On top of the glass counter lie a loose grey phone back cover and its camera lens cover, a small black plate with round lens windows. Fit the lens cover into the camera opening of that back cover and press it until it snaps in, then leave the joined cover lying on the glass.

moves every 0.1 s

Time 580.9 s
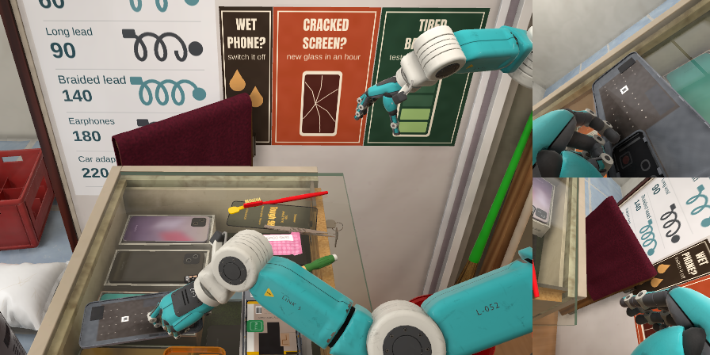C536 R551604435500600500430500571063t510492581i514569582m503570583r492570580l481569568e615576439 L475640360492597525595500532024t510492572i510446573m505471549r494473543l486474539e544618336

L502502500
L503502500
L503502500
L502503500
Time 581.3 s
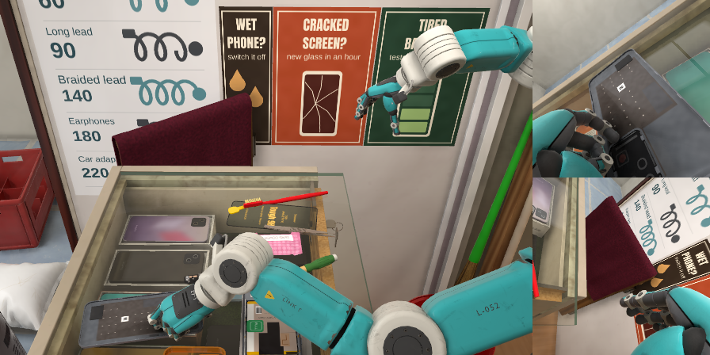C536 R551603435500600500430500571063t510492581i514569582m503570583r492570580l481569568e615576439 L475641361492597525595500532024t510492572i510446573m505471549r494473543l486474539e544618336

L502504500i499500500
L502499500
hold
hold
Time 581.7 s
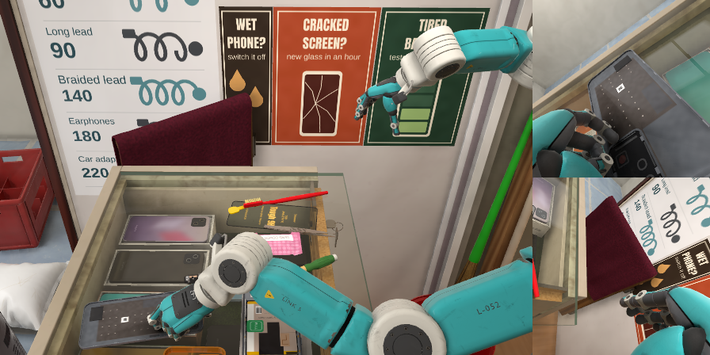C536 R551604435500600500430500571063t510492581i514569582m503570583r492570580l481569568e615576439 L474641361492597525595500532024t510492572i510446572m505471549r494473543l486474539e543618336

hold
hold
hold
L503492500
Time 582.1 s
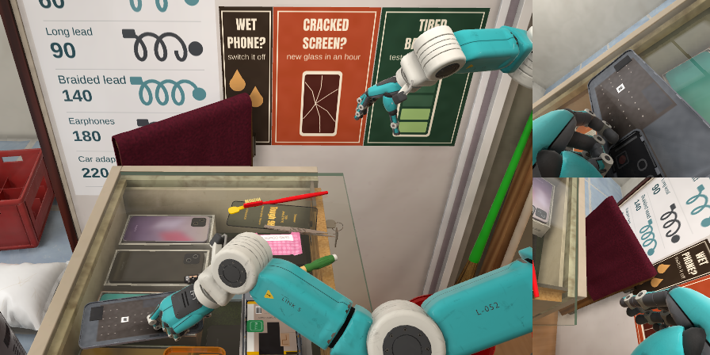C536 R551604435500600500430500571063t510492581i514569582m503570583r492570580l481569568e615576439 L474641361492597525595500532024t510492572i510446572m505471549r494473543l486474539e544618336

L503484500
L503476500
L505470500
L514463503
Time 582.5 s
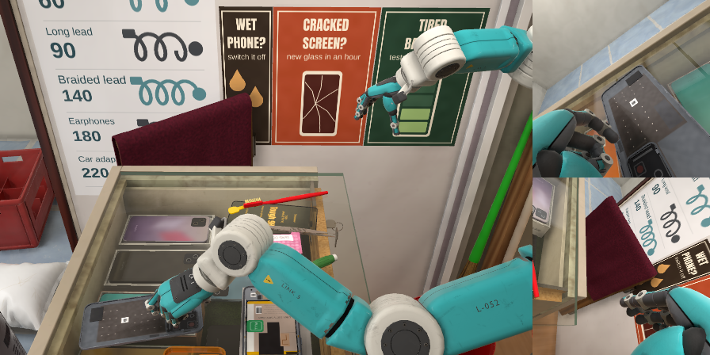C536 R551604435500600500430500571063t510492581i514569582m503570583r492570580l481569568e615576439 L475632361492597525595500532024t510492572i510446573m505471549r494473543l486474539e542615336

L524461507
L529466508
L529475508
L519487505
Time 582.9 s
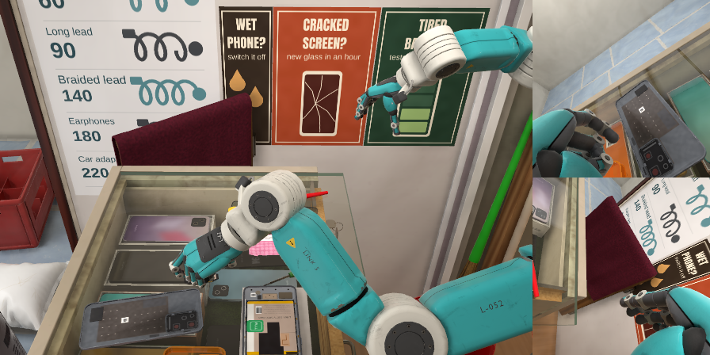C536 R551603435500600500430500571063t510492581i514569582m503570583r492570580l481569568e615576439 L485619364492597524595500532024t510492572i510446573m505471549r494473543l486474539e542614334

L508496502
L503499500
hold
hold
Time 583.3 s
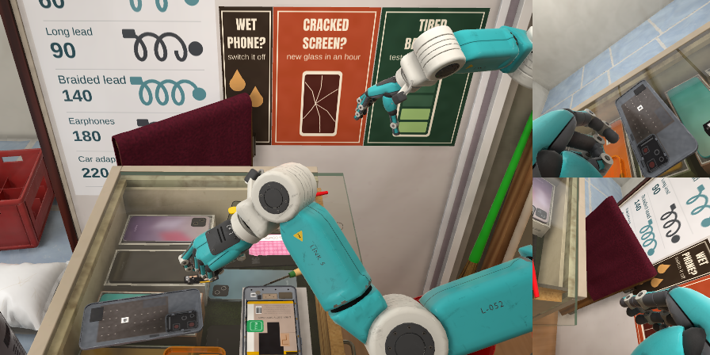C536 R551604435500600500430500571063t510492581i514569582m503570583r492570580l481569568e615576439 L487618365492597525595500532024t510492572i510446573m505471549r494473543l486474539e542614334

hold
hold
hold
hold
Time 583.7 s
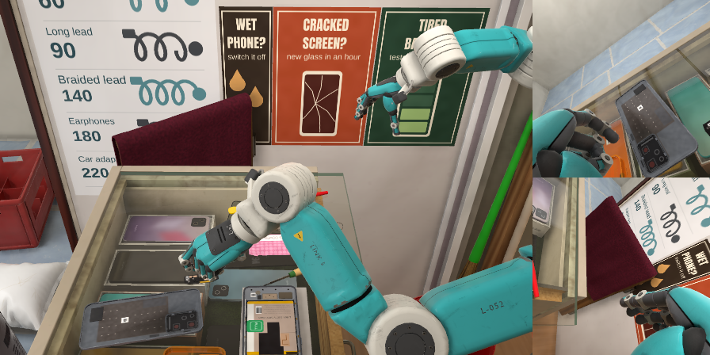C536 R551604435500600500430500571063t510492581i514569582m503570583r492570580l481569568e615576439 L487618365492597525595500532024t510492572i510446573m505471549r494473543l486474539e542614334

hold
hold
hold
hold
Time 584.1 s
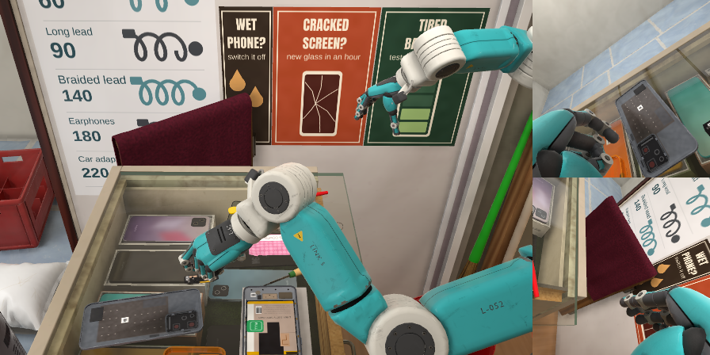C536 R551604435500600500430500571063t510492581i514569582m503570583r492570580l481569568e615576439 L487618365492597525595500532024t510492572i510446573m505471549r494473543l486474539e542614334

done
